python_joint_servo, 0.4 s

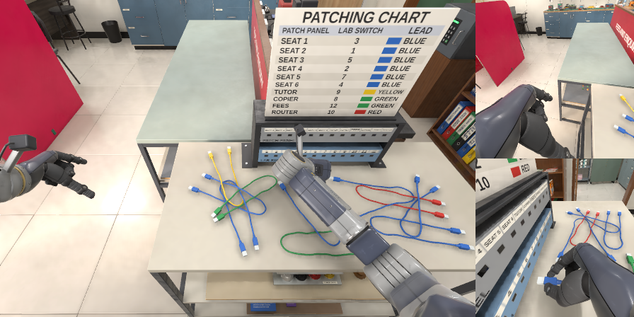R joints 26 41 -63 76 -14 -92 141, 617 -244 913, 65 -1 -76, -8 -100 -5, 2, tips 17 34 124, 21 57 127, 6 45 63, -10 43 56, -22 42 51. L joints 95 52 -68 114 59 -74 46, 456 369 1061, 28 -45 -85, -85 -53 0, 72, tips 15 12 123, 15 -106 124, 6 -44 74, -10 -40 66, -21 -39 60. Torso joints 634. Base. Head 0 47. Camera 113 1 1495, 68 0 -73, 0 -100 0
right.servo_j([0.447, 0.712, -1.106, 1.329, -0.247, -1.605, 2.461])
right.gripper.move(0.002)
right.move_thumb(0.017, 0.034, 0.124)
right.move_index(0.021, 0.057, 0.127)
right.move_middle(0.006, 0.045, 0.063)
right.move_ring(-0.010, 0.043, 0.056)
right.move_little(-0.022, 0.042, 0.051)
left.servo_j([1.653, 0.915, -1.190, 1.988, 1.035, -1.284, 0.801])
left.gripper.move(0.072)
left.move_thumb(0.015, 0.012, 0.123)
left.move_index(0.015, -0.106, 0.124)
left.move_middle(0.006, -0.044, 0.074)
left.move_ring(-0.010, -0.040, 0.066)
left.move_little(-0.021, -0.039, 0.060)
torso.move(0.634)
base.move(0.000, 0.000, 0.000)
head.move(-0.001, 0.820)

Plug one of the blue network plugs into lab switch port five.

right.servo_j([0.350, 0.766, -1.055, 1.150, -0.221, -1.544, 2.519])
right.gripper.move(0.000)
right.move_thumb(0.019, 0.053, 0.117)
right.move_index(0.019, 0.037, 0.118)
right.move_middle(0.006, 0.046, 0.062)
left.servo_j([1.655, 0.914, -1.189, 1.989, 1.036, -1.284, 0.800])
left.move_ring(-0.010, -0.040, 0.067)
head.move(-0.004, 0.819)
